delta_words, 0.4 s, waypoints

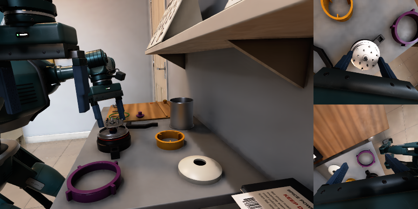R -182 67 286, 0 100 0, -100 0 5, 110. L -159 195 575, 20 96 -18, -67 0 -74, 75. Base. Camera 286, -1 25 97, 100 4 0

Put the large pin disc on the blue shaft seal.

R right 0 L right 1 down 11 tipaway 0 close 10 B500500500
